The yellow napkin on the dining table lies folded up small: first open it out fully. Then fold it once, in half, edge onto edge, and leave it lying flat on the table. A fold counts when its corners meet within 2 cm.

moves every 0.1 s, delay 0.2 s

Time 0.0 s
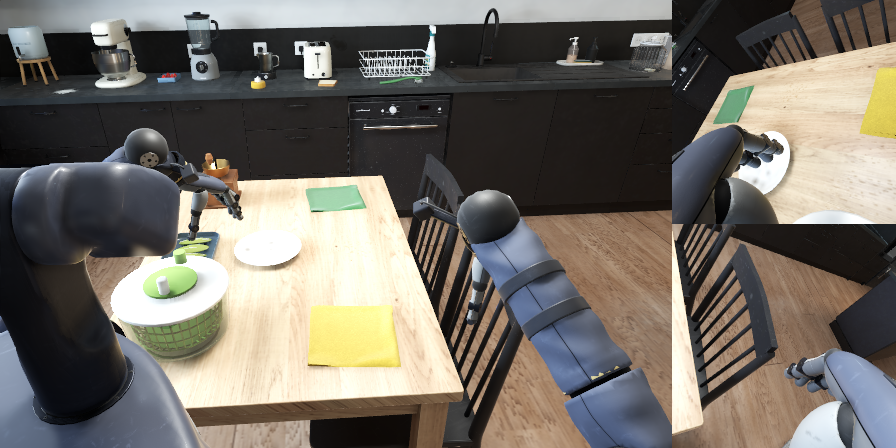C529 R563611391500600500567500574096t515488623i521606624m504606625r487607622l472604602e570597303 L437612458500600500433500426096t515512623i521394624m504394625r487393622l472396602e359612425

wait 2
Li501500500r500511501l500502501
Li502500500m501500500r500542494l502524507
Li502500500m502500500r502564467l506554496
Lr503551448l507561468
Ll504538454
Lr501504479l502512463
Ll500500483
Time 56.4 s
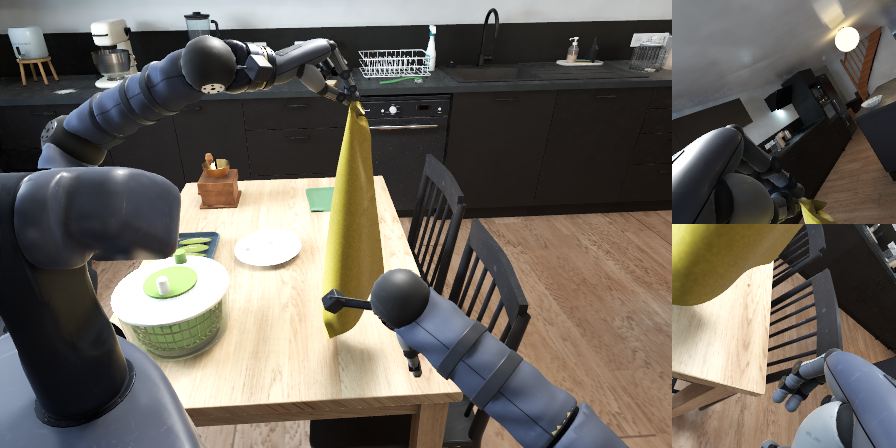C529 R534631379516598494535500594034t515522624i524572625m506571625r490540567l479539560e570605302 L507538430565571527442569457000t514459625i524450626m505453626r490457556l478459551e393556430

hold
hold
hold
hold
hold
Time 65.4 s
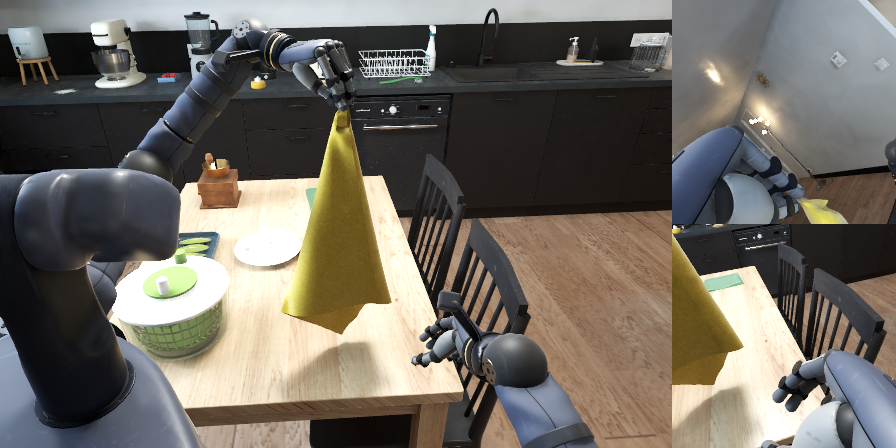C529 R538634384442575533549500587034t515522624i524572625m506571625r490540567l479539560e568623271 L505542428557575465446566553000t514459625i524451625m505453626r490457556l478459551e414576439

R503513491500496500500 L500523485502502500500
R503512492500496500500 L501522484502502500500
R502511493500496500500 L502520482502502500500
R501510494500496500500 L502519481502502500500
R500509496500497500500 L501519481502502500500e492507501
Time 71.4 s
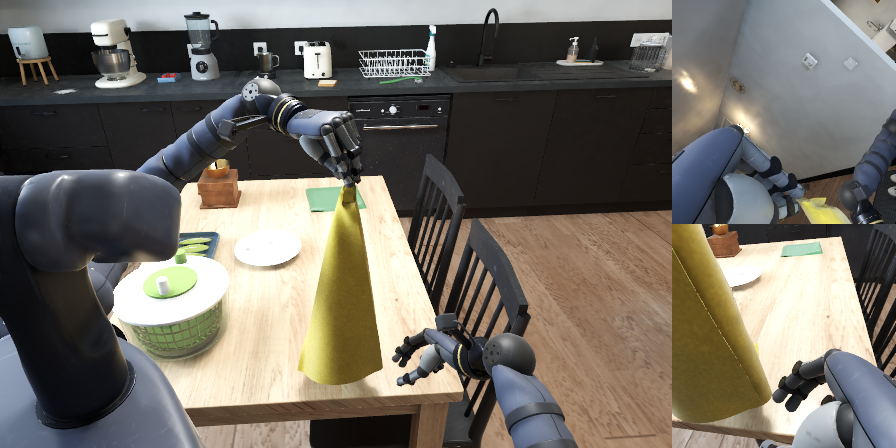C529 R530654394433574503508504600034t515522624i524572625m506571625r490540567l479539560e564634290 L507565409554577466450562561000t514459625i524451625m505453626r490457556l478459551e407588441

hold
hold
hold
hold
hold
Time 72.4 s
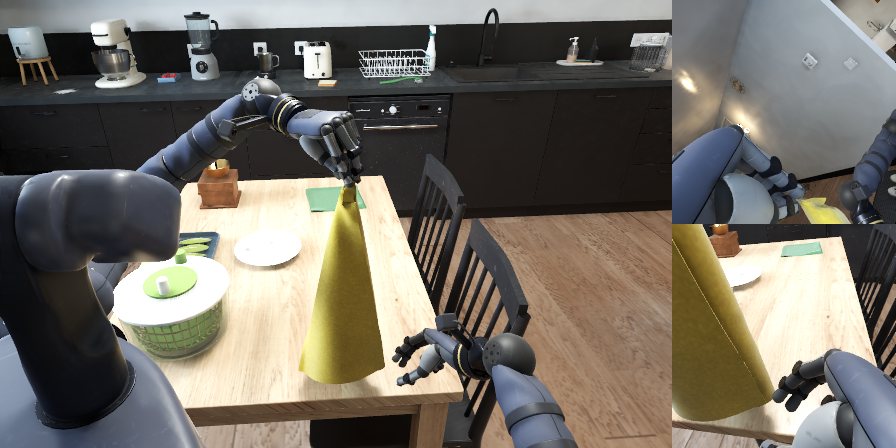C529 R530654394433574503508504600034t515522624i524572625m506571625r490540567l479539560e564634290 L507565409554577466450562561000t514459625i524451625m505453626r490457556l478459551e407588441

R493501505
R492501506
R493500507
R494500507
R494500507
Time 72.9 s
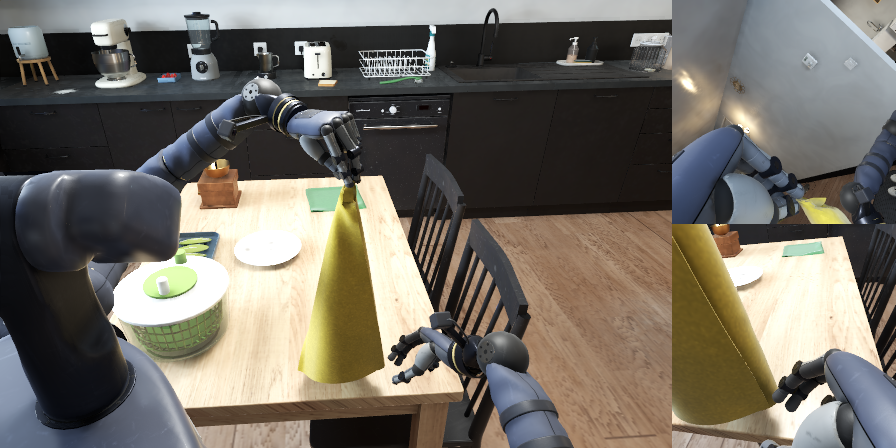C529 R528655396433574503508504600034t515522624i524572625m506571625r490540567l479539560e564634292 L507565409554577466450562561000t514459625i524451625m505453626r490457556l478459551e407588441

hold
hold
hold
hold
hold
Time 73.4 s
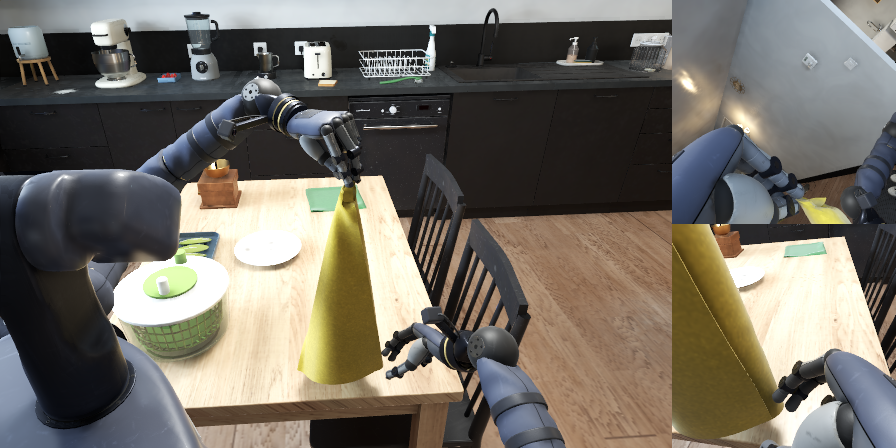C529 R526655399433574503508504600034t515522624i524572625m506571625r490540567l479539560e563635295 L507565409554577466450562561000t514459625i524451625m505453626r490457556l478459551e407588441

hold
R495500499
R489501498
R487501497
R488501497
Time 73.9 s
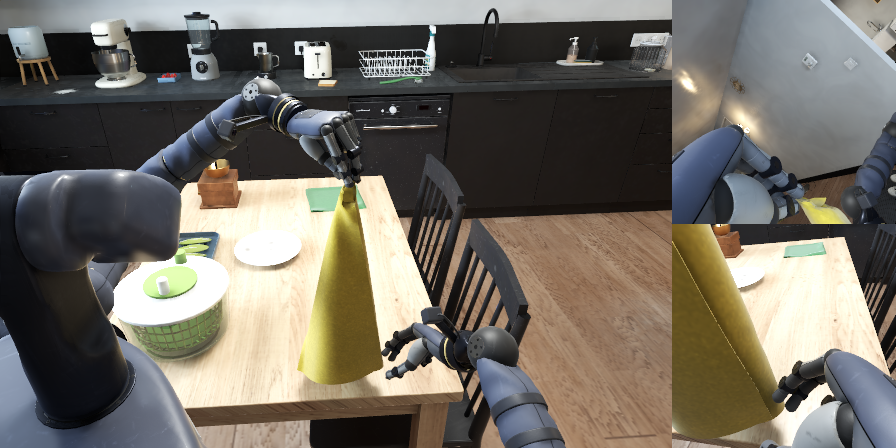C529 R525655398433574503508504600034t515522624i524572625m506571625r490540567l479539560e563635295 L507565409554577466450562561000t514459625i524451625m505453626r490457556l478459551e407588441

R493501498
R497500499500499500500
hold
R500500500
hold
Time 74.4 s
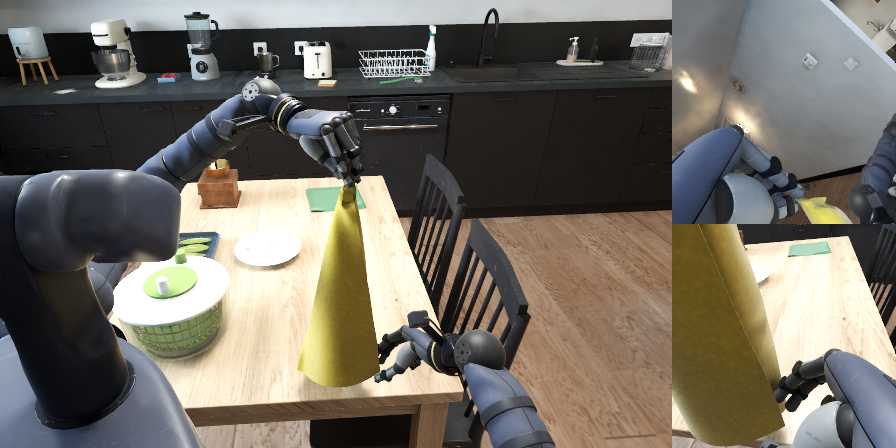C529 R521655397433574503508504600034t515522624i524572625m506571625r490540567l479539560e563635294 L507565409554577466450562561000t514459625i524451625m505453626r490457556l478459551e407588441

hold
hold
hold
hold
hold
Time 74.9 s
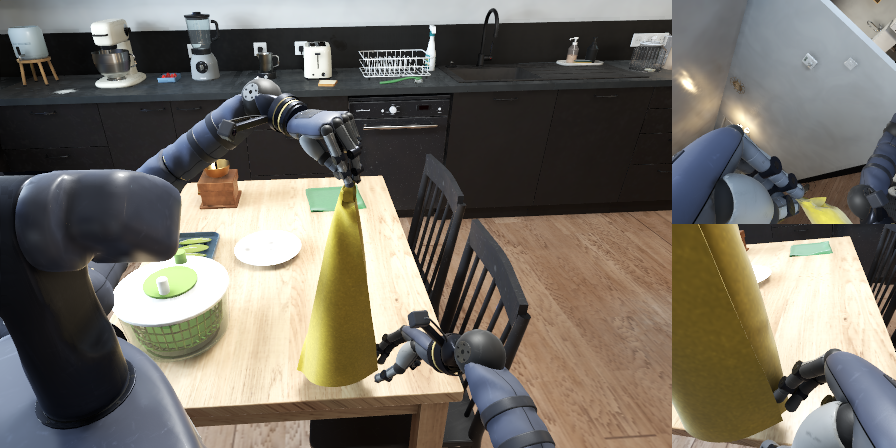C529 R521655397433574502507503600034t515522624i524572625m506571625r490540567l479539560e563635294 L507565409554577466450562561000t514459625i524451625m505453626r490457556l478459551e407588441

hold
hold
hold
hold
hold
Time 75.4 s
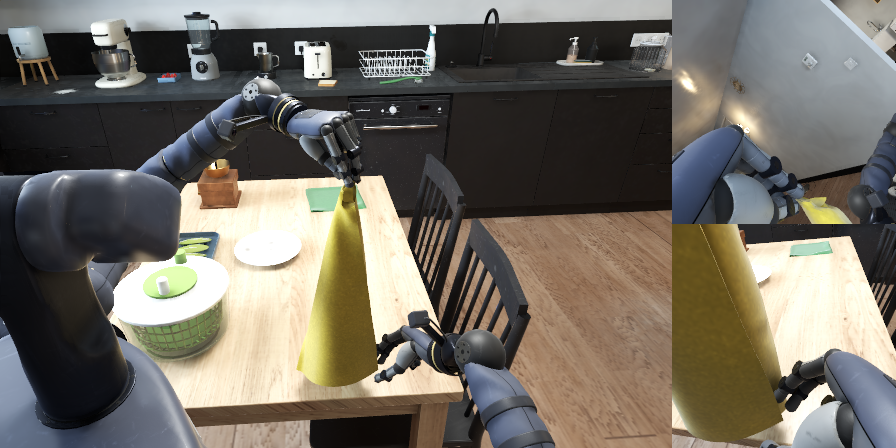C529 R521655397433574502507504600034t515522624i524572625m506571625r490540567l479539560e563636294 L507565409554577466450562561000t514459625i524451625m505453626r490457556l478459551e407588441

hold
R499499498t500504500i500495500m500496500
R498499497
Rt500504500i500495500m500496500
R499500499t500504500i500495500m500496500
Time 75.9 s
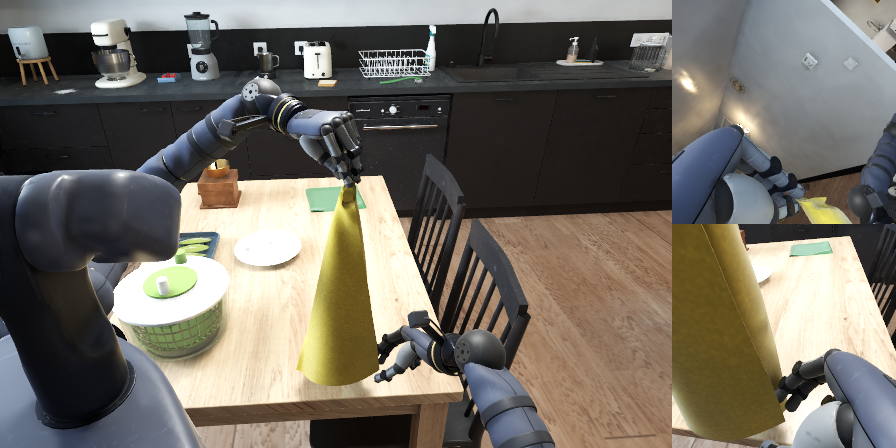C529 R520655397433574502507504600033t515523624i524571625m506571625r490540567l479539560e563635294 L507565409554577466450562561000t514459625i524451625m505453626r490457556l478459551e407588441

Ri500495500m500496500
Rt500504500i500495500m500496500
Rt500504500i500495500m500496500
Ri500495500m500496500
Rt500504500i500495500m500496500
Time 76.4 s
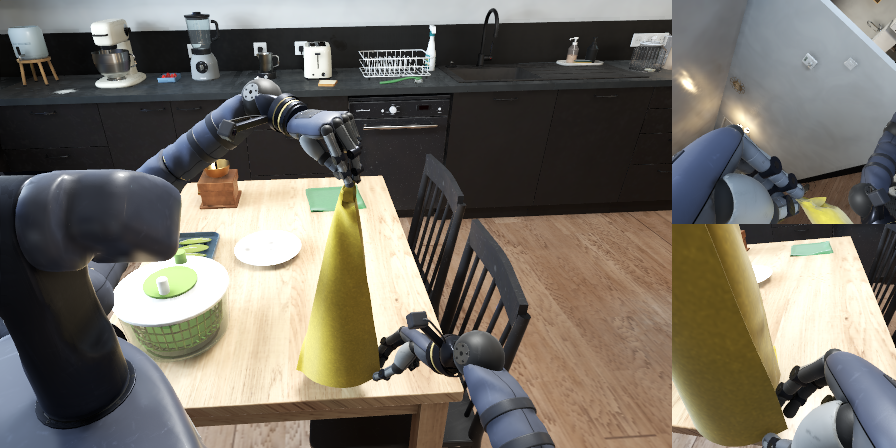C529 R520655396433574502507504600019t515529624i524562625m506564625r490540567l479539560e563635294 L507565409554577466450562561000t514459625i524451625m505453626r490457556l478459551e407588441

Rt499504500i500495500m500496500
Rt499504500i500495500m500496500
Rt500504500i500494500m500496500
Rt500504500i500494499m500496500
Rt500504500i500494499m500496500
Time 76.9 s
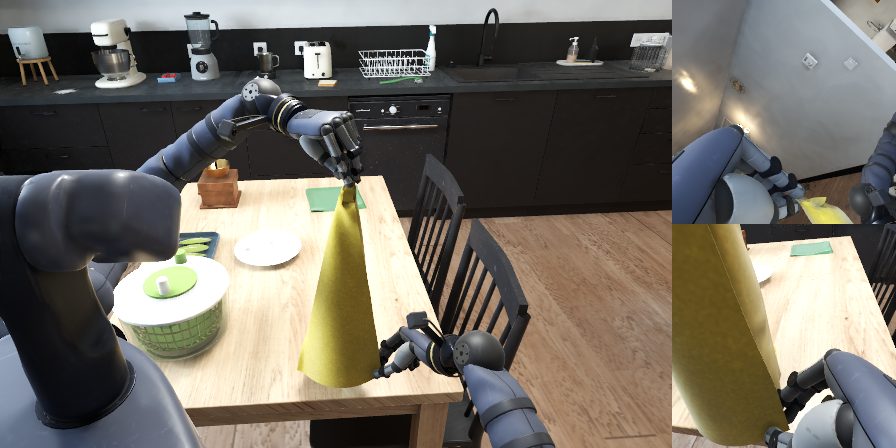C529 R520655396433574502507504600007t515535624i524555626m506558625r490540567l479539560e563635294 L507565409554577466450562561000t514459625i524451625m505453626r490457556l478459551e407588441

Rt500504500i500495499m500496500
Rt500505500m500496500
Rt500505500m500496500
Rt500507499m500495500
Rt500507499
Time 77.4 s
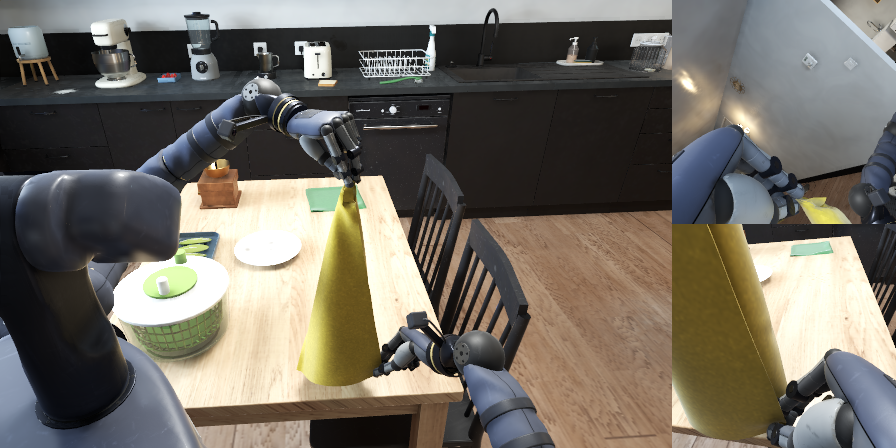C529 R520655396433574502507504600000t515539625i525549625m506552625r490540567l479539560e563635294 L507565409554577466450562561000t514459625i524451625m505453626r490457556l478459551e407588441

Rt501505499m500498499
Rt501510497i498495498m500496497r500500498l500500499
Rt502516494i497492497m499493496r500500497l501500497
Rt502518493i496491496m499491495
Rr500500497l501501497
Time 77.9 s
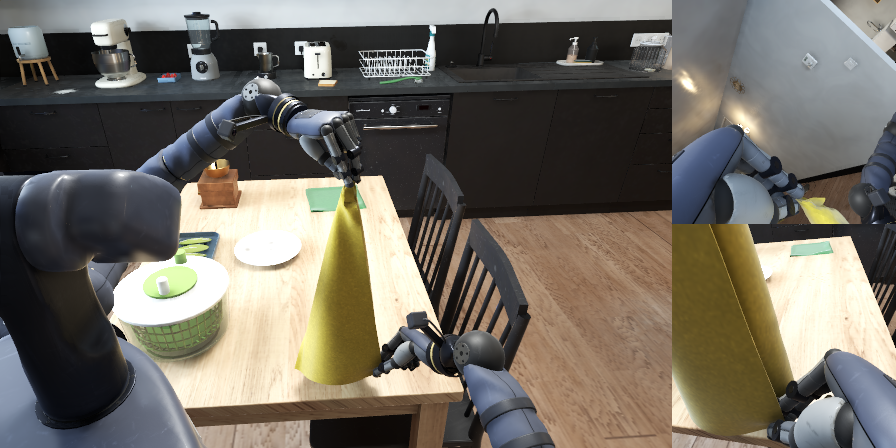C529 R520655396433574502507504600000t514540626i525549625m506551626r490540566l479539560e563635294 L507565409554577466450562561000t514459625i524451625m505453626r490457556l478459551e407588441

Rr500500497l501500497
Rr500500497
Rr500500497l500500498
Rr500500497l500500498
R502496498500502499500l500500498 L503498506501498500500
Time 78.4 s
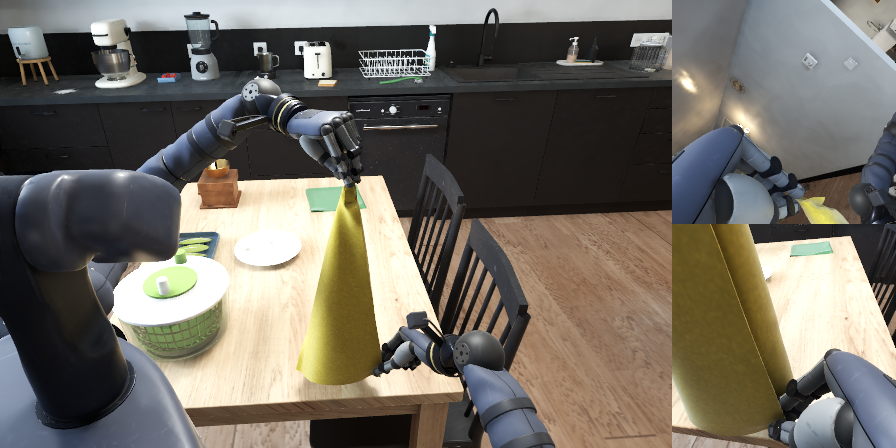C529 R520655396433574502507504600000t514541625i524549625m506550626r490540562l479540555e563635294 L507565409554577466450562561000t514459625i524451625m505453626r490457556l478459551e407588441

R505490495500503497500r500501498l500501498 L507497516502493500500
R509483493501505495500 L512496525503488500500
R511478491501506494500r500501499l500501499 L516496533503484500500
R512475491501507494500r499501499l500501499 L519497538503483501500e501487498
R512473493501507494500 L521498541504482501500e503487498
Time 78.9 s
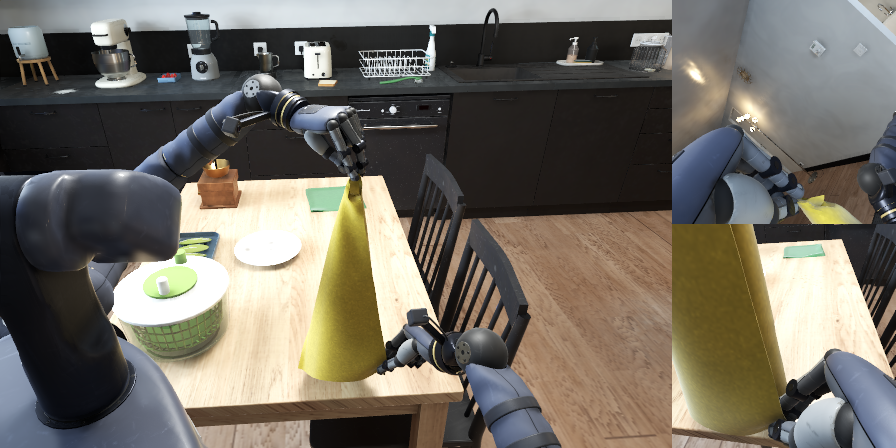C529 R522652395435576505511503599000t514541625i524549625m506550626r490540558l479540552e565633291 L509564414556577471446561558000t514459625i524451625m505453626r490457556l478459551e407586441

R513471495502508493500r500501499l500501499 L521500542505482500500e505488498
R514471496502509493500r500501499 L522503543506483500500e506490497
R515471498502509493500 L522504543507484499500
R517471500503508494500r500502499 L523506542507485499500
R517470502503508494500 L523508542507485500500
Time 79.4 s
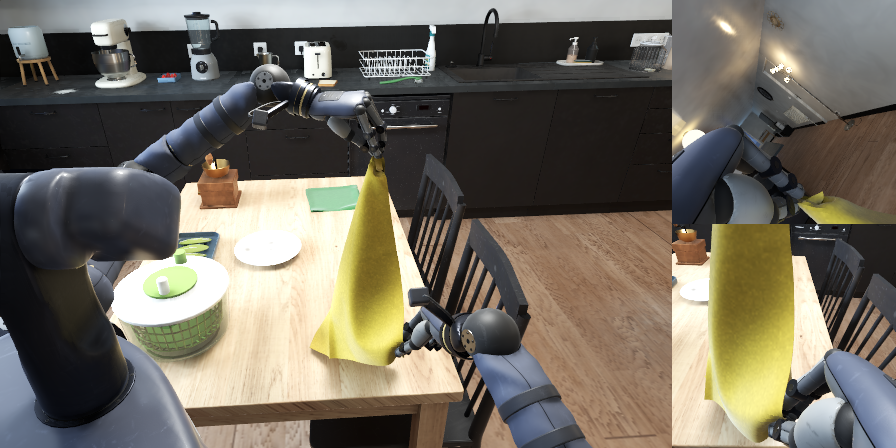C529 R530637392448584517526497596000t514541625i524549625m506550626r490542557l478542551e568624286 L521564439561579497428556541000t514459625i524450626m505453626r490457556l478459551e409580440

R517468504503509493500 L523509543507484500500
R515464507503509493500 L522510542507484499500e516493497
R513460509504510493500 L521510542507485499500e517494496
R512457511504511492500 L520509542506487499500e521496495
R512455512504511491500 L520510540505488499500
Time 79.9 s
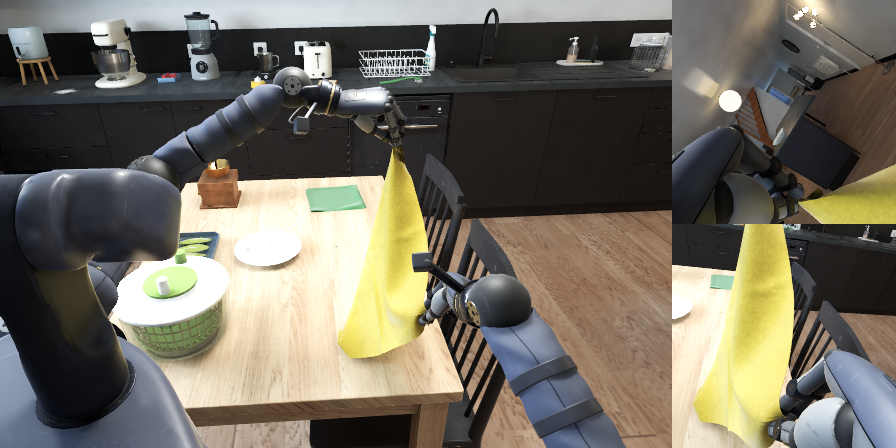C529 R539620394462588529541488591000t514541625i524549625m506550626r490543556l478542551e571616288 L532568463558578524419552526000t514459625i524450626m505453626r490457556l478459551e418578439

R512454513504510491500 L519510537505489499500
R511453512504510491500 L517510535505490499500
R510453512503510492500 L515509532505491499500
R509454511503509493500 L513509528504491499500
R508459510503507494500 L511508523503492499500
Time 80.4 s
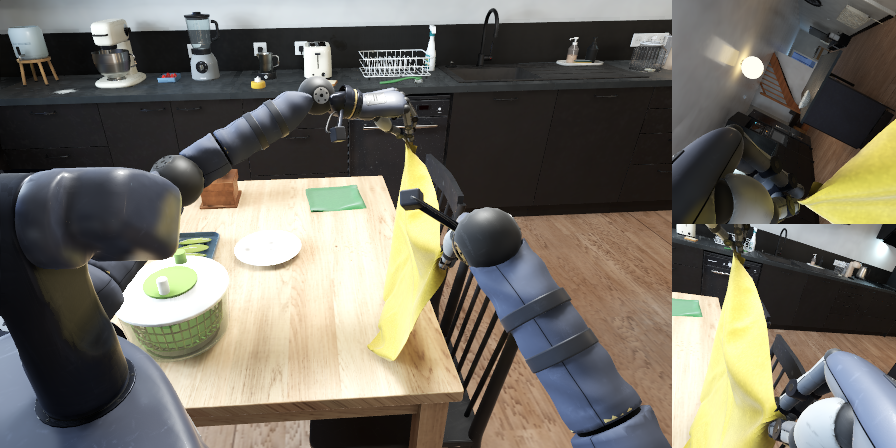C529 R546596401483589541554474580000t514541625i524549625m506550626r490543556l478542551e571602299 L542573485552574542415551513000t514459625i524450626m505453626r490457556l478459551e431577436

R507467508503506494500 L509507518503494499500
R505478505502504496500 L506504511502496499500
hold
hold
R499500500 L500500500
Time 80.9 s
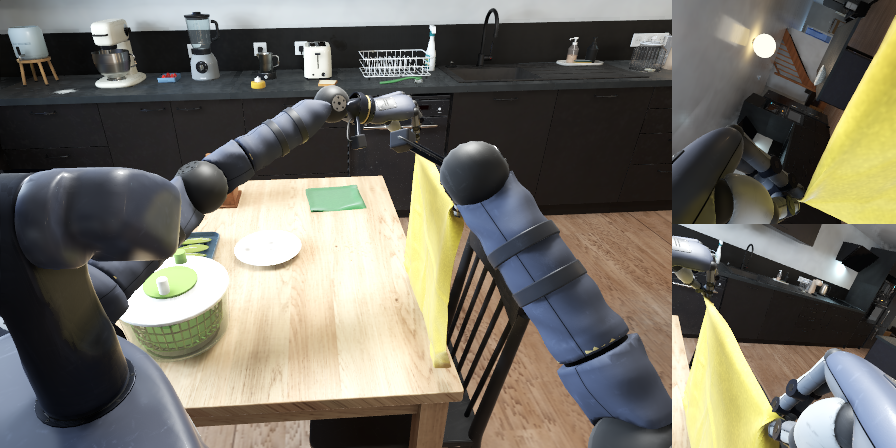C529 R551577406497588547561464571000t514541625i524549625m506550626r490543556l478542551e569590308 L546577496547571552415552506000t514459625i524450626m505453626r490457556l478459551e441579432

hold
hold
hold
hold
hold
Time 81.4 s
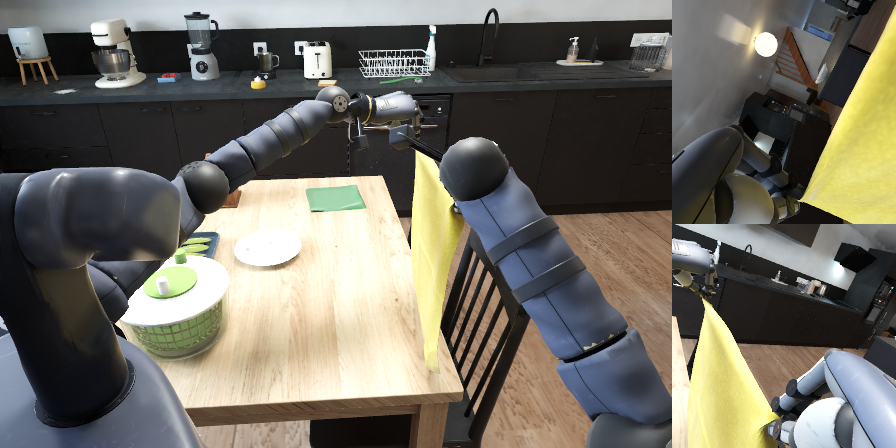C529 R551576407498588547561464571000t514541625i524549625m506550626r490543556l478542551e569590308 L547577497547571552415552505000t514459625i524450626m505453626r490457556l478459551e442579432

hold
hold
hold
hold
hold
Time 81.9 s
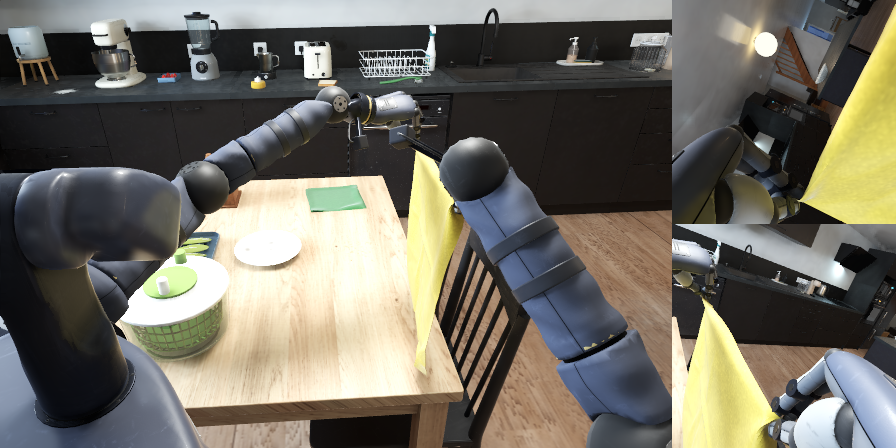C529 R551576406498588547561464571000t514541625i524549625m506550626r490543556l478542551e569590308 L547577497547571552415552505000t514459625i524450626m505453626r490457556l478459551e442579432

hold
hold
hold
hold
hold
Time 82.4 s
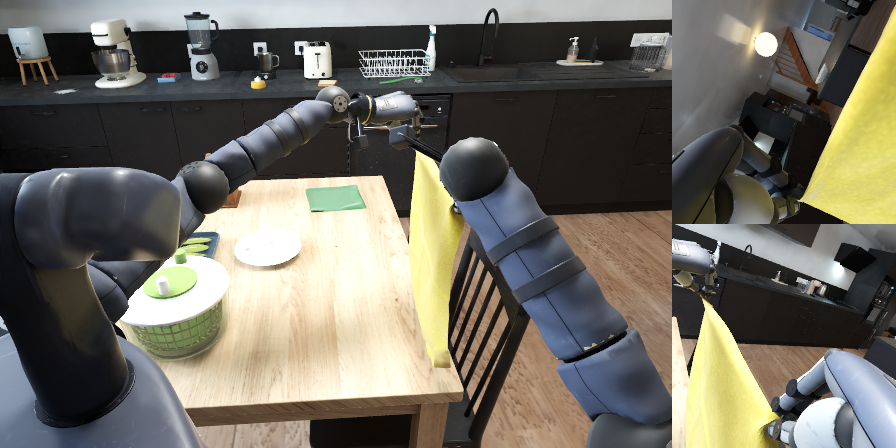C529 R551576406498588547561464571000t514541625i524549625m506550626r490543556l478542551e569590308 L547577497547571552415552505000t514459625i524450626m505453626r490457556l478459551e442579432

hold
hold
hold
hold
hold
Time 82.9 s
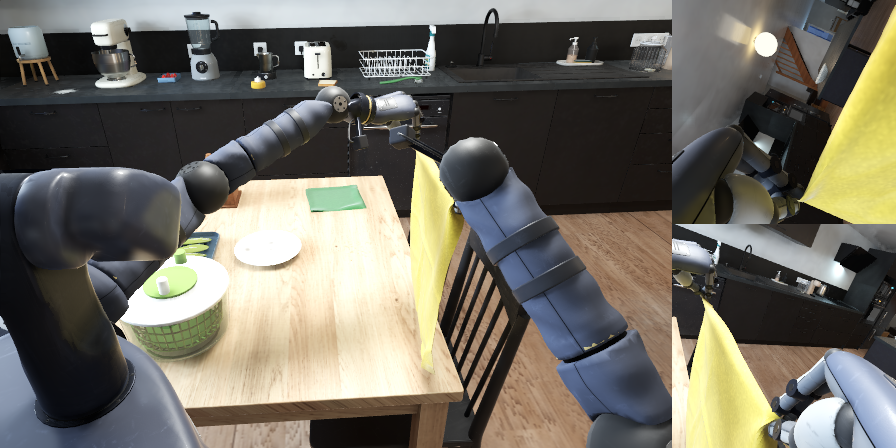C529 R551576406498588547561464571000t514541625i524549625m506550626r490543556l478542551e569590308 L547577497547571552415552505000t514459625i524450626m505453626r490457556l478459551e442579432

hold
hold
hold
hold
hold
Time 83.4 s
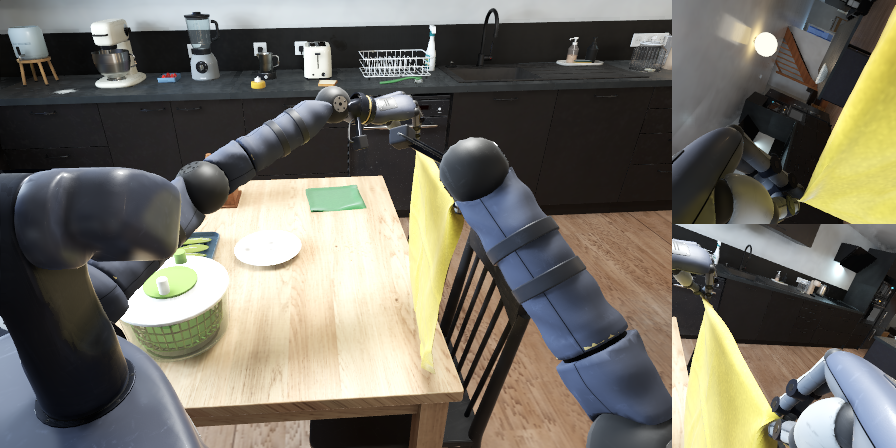C529 R551576406498588547561464571000t514541625i524549625m506550626r490543556l478542551e569590308 L547577497547571552415552505000t514459625i524450626m505453626r490457556l478459551e442579432

hold
hold
hold
hold
hold
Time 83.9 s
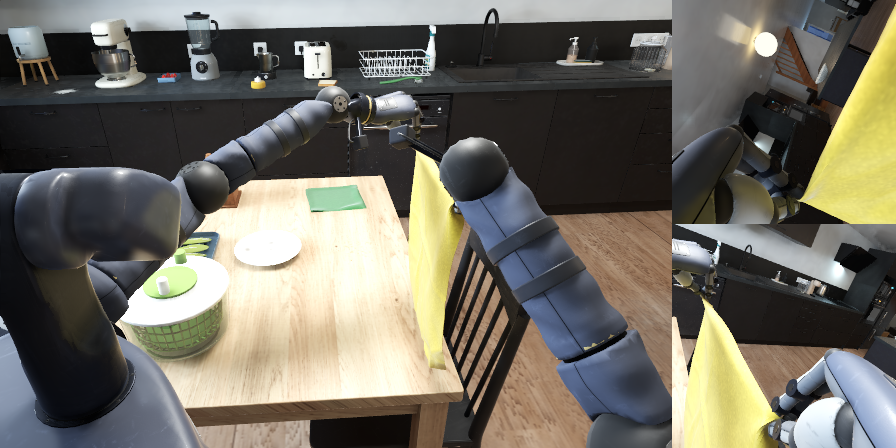C529 R551576406498588547561464571000t514541625i524549625m506550626r490543556l478542551e569590308 L547577497547571552415552505000t514459625i524450626m505453626r490457556l478459551e442579432

hold
hold
hold
hold
hold
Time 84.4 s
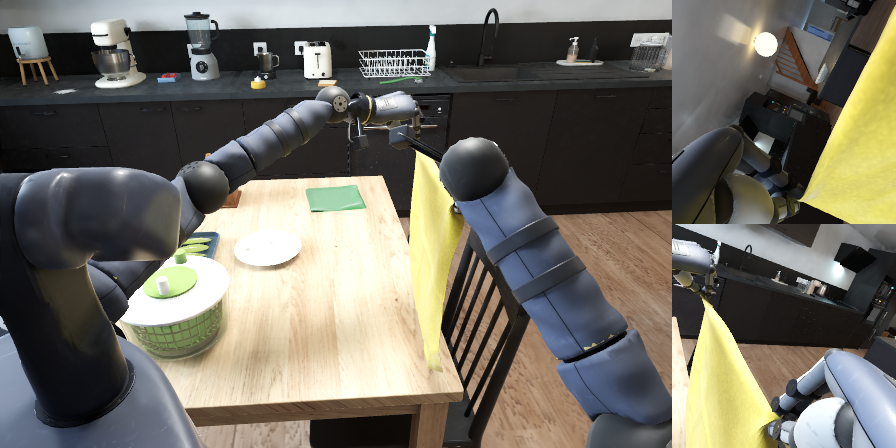C529 R551576406498588547561464571000t514541625i524549625m506550626r490543556l478542551e569590308 L547577497547571552415552505000t514459625i524450626m505453626r490457556l478459551e442579432

hold
hold
hold
hold
R491508501 L490507502498500502500
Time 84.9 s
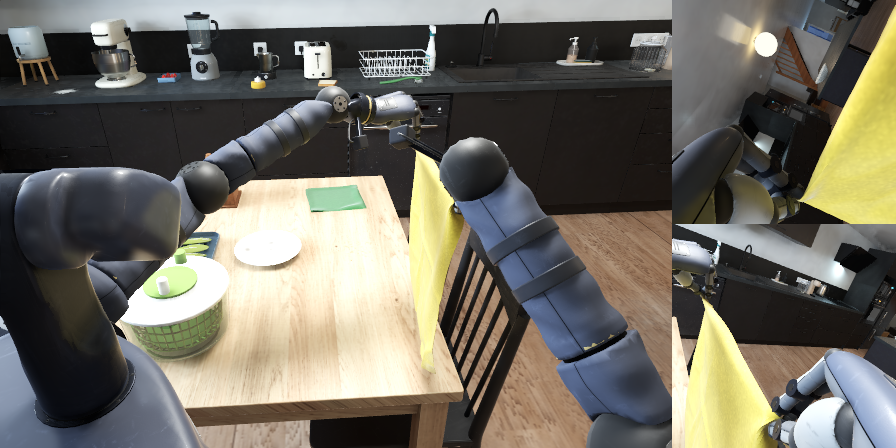C529 R551576406498588547561464571000t514541625i524549625m506550626r490543556l478542551e569590308 L547577497547571552415552505000t514459625i524450626m505453626r490457556l478459551e442579432

R482516503 L479515505496500504500
R472518504 L470518506494500505500e470502512
R466515504499499501500 L466516505493499505500
R463512501499499502500 L465512503493499505500
R463510500499499502500 L466511502493499505500
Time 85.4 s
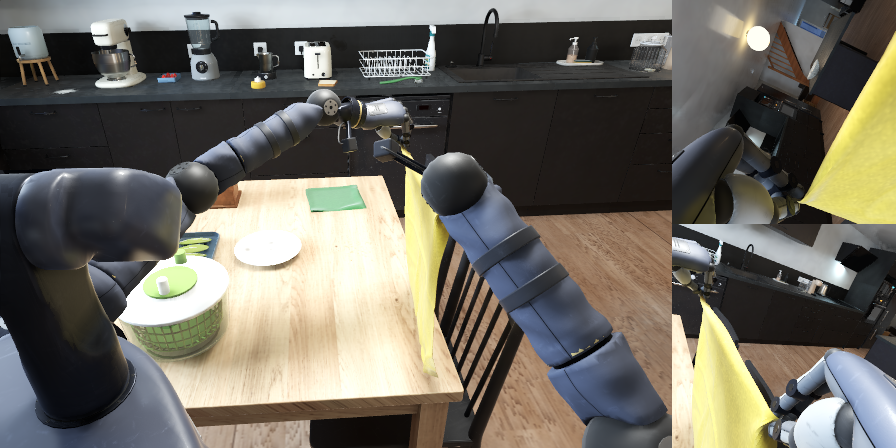C529 R544581407498588547561464571000t514541625i524549625m506550626r490543556l478542551e568592310 L539582498544576549413548503000t514459625i524450626m505453626r490457556l478459551e434580435

R464512500499499501500 L467512501493498506500
R465514500498498501500 L468515502492498506500
R466517500 L469518501492498506500
R468521500498499501500 L471521501492498506500
R469523500499499501500 L472523501492498506500
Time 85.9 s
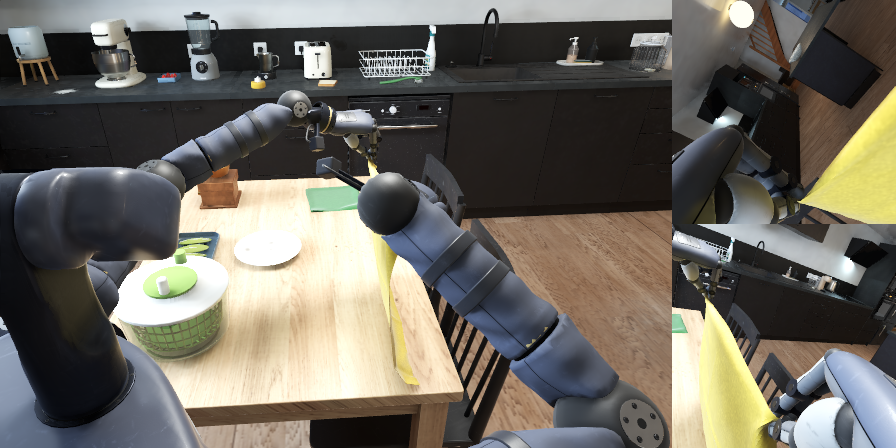C529 R525588407494589545560467573000t514541625i524549625m506550626r490543556l478542551e565592318 L521590499535585539408540494000t514459625i524450626m505453626r490457556l478459551e418581439

R471525500499498501500e491512517 L473525501492498506500
R472526499 L474526501492497506500e483505502
R472527499498499501500 L474526500492497506500e482504501
R473527499498499501500 L475526500492498506500e485505501
R473528500499498500500 L475528500492498506500e485507500
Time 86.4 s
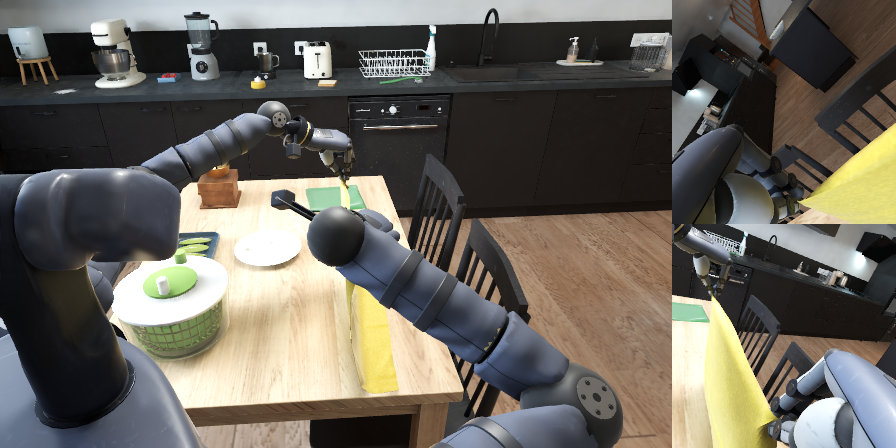C529 R508601407492590543559469575000t514541625i524549625m506550626r490543556l478542551e561596327 L505603498524593527405528485000t514459625i524450626m505453626r490457556l478459551e407584441

R474529500499498500500 L476528501493499506500
R475528499e491507513 L476529501493500507500
R475529499499499501500e492494511 L477529500493500508500
R476529499e493487510 L477529500493499508500
R477530499499499501500e490492512 L478530500493500507500
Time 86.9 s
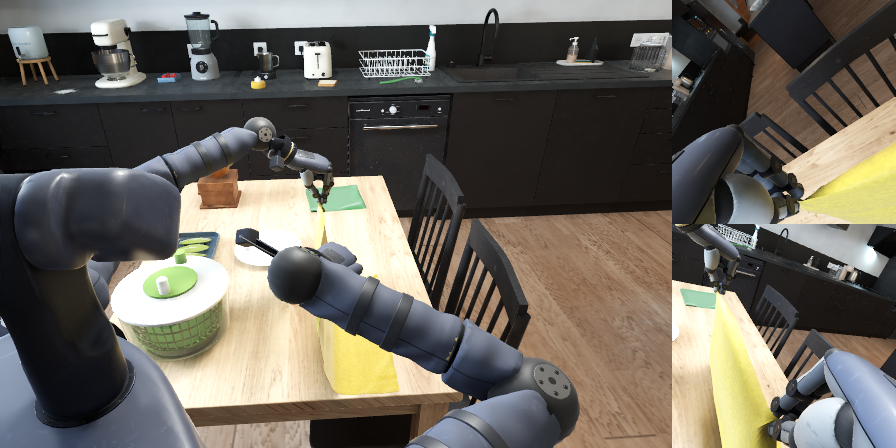C529 R494616407490591541557471577000t514541625i524549625m506550626r490543556l478542551e555602335 L492618498513598514403515479000t514459625i524450626m505453626r490457556l478459551e400588441

R477531499e489495514 L479531500493500507500
R478532499499499500500e487503514 L480532501493500507500e498505500
R479531499500498500500e487511514 L480531500493500507500e500510502
R481530499 L482529500494500507500e500511500
R484526499499499501500 L486526500495500506500
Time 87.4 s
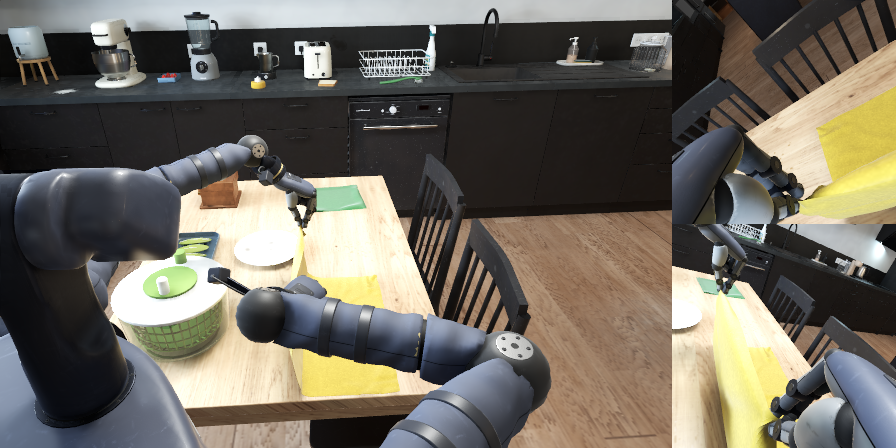C529 R482633406489591539556473578000t514541625i524549625m506550626r490543556l478542551e549599341 L479635497499600501403500478000t514459625i524450626m505453626r490457556l478459551e397592441

R491515499 L492515500497500504500
hold
hold
hold
hold
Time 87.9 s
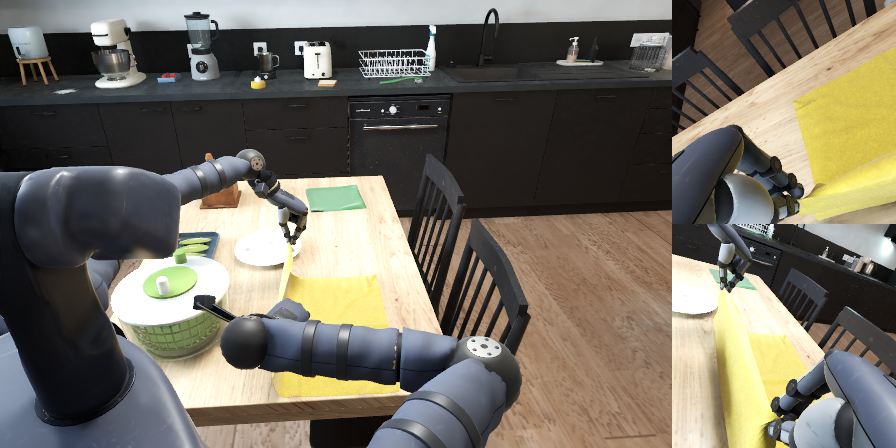C529 R475643406488591539555474579000t514541625i524549625m506550626r490543556l478542551e545604345 L473645497491599494403490478000t514459625i524450626m505453626r490457556l478459551e398596441

hold
hold
hold
hold
hold
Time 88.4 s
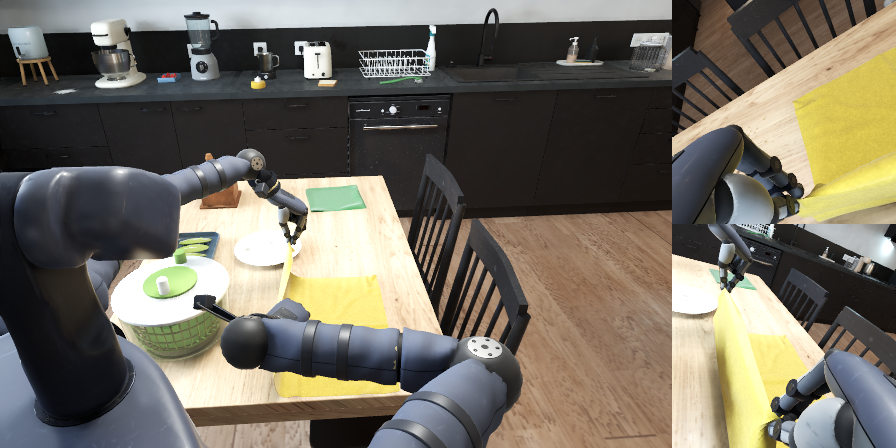C529 R475643406487591539555474579000t514542625i524549625m506550626r490543556l478542551e545604345 L473645497491599494403490478000t514459625i524450626m505453626r490457556l478459551e398595441

hold
hold
hold
hold
R501498500 L502498500500500499500
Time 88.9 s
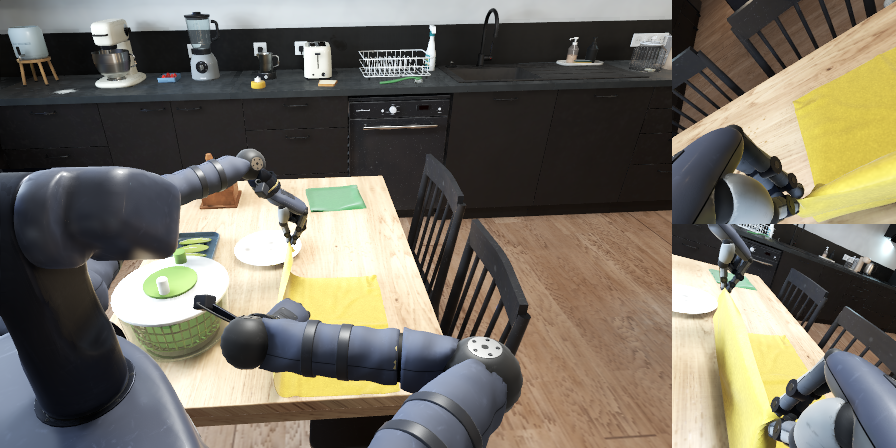C529 R475643406487591539555474579000t514542625i524549625m506550626r490543556l478542551e545604345 L473645497491599494403490478000t514459625i524450626m505453626r490457556l478459551e398595441

R510487500 L509487499502500497500
R521476500501501500500 L518475499505500494500
R528468499501501499500 L525467498508501493500
R531465499501501499500 L528464498509501492500
R531464500 L528464499508500491500e506488500
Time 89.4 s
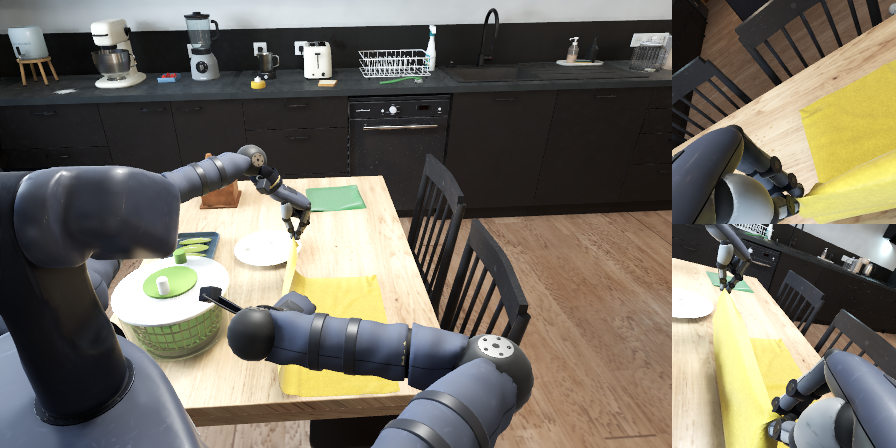C529 R478640406488591539555474579000t514541625i524549625m506550626r490543556l478542551e548601342 L475642497494600496403493478000t514459625i524450626m505453626r490457556l478459551e398594441

R531464501500501500500 L528464499508501491500e507486499
R531464501500502499500 L528464499508501492500e510488499
R531464500501502499500 L528464499508500492500
R531464500 L528464499508500492500
R531465500501501500500 L528464500509501492500
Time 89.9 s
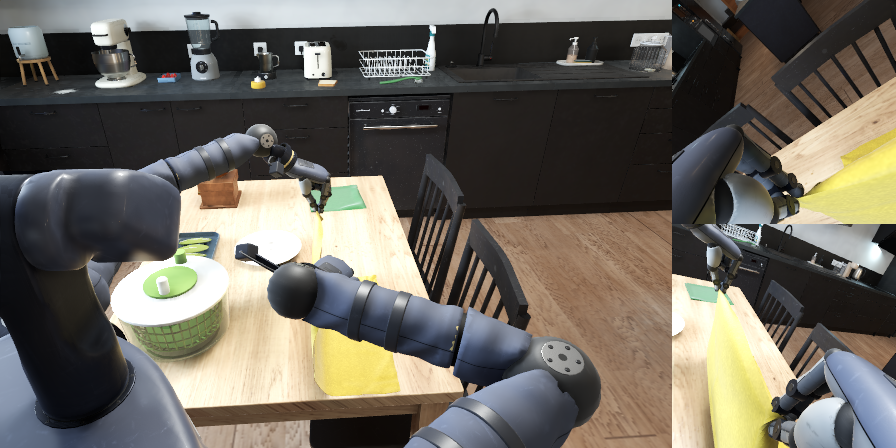C529 R494621406489591540556472578000t514541625i524549625m506550626r490543556l478542551e558590330 L491623497509599511403511480000t514459625i524450626m505453626r490457556l478459551e402588441

R531464500 L529465499509502492500
R532464500501502499500 L529466499509502492500
R532464501502502499500 L530464500509502493500
R531464501 L530464500509502493500e523487496
R531465500501501500500 L530465500509502493500e524487495
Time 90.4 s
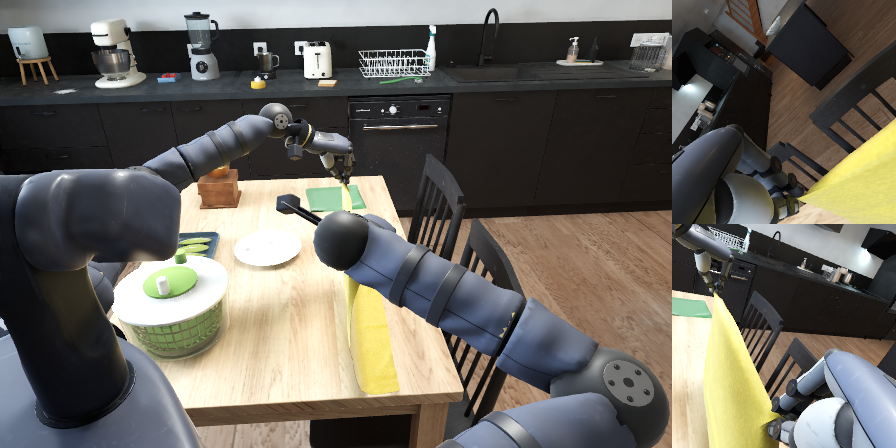C529 R513600407491590542558471576000t514541625i524549625m506550626r490543556l478542551e564583318 L508601498525593527406529485000t514459625i524450626m505453626r490457556l478459551e410584441

R531465500502502499500 L529467500510502493500e523489494
R527469500 L526470500509502494500
R524474501501501499500 L523475500507501494500
R522484501501501499500 L521484500505501495500
R520493500 L519494500505500496500
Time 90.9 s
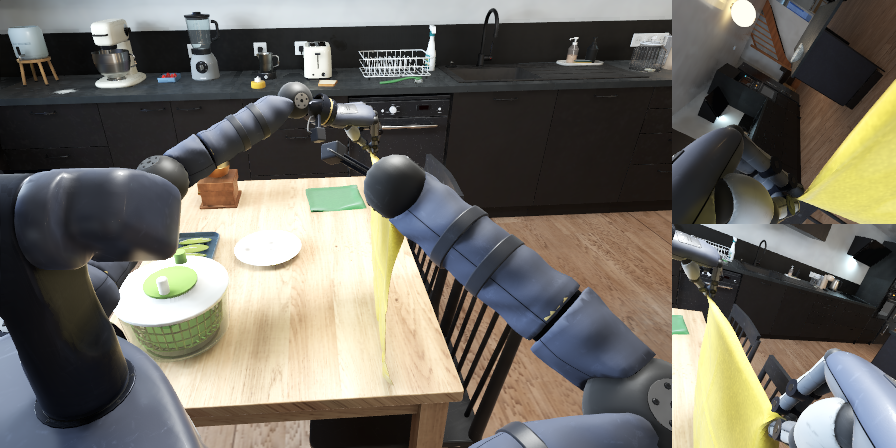C529 R529582408493589544560468574000t514541625i524549625m506550626r490543556l478542551e566577310 L524583499536584541409542495000t514459625i524450626m505453626r490457556l478459551e423578438

R520498500501501500500 L519499500504500496500
R520499500501501499500 L519499500504500496500
R520499500 L519499500504500496500
R519499500501501499500 L519499500504500496500
R519498500 L519499500504500497500
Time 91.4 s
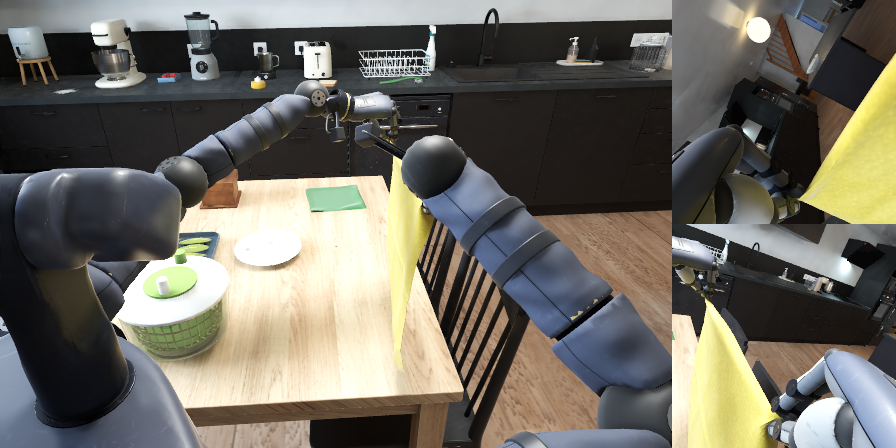C529 R540577408495589546560466572000t514541625i524549625m506550626r490543556l478542551e567577306 L535578499543577547413549499000t514459625i524450626m505453626r490457556l478459551e432578435

R520498500500501499500 L519499500504500497500
R520498500 L520499499504500496500
R518499500501501499500 L518499500504500496500
R511499500 L511499500
hold
